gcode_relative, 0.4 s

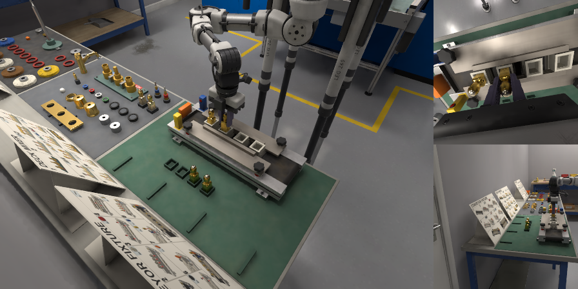R 583 -57 133, 0 0 -100, 1 100 0, 21. Base. Camera 1120 324 715, -54 -42 -73, -61 79 0

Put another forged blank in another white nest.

G91 G1 X-0.4 Y0.0 Z-13.8 A0.0 B0.0 C0.0 S0.5
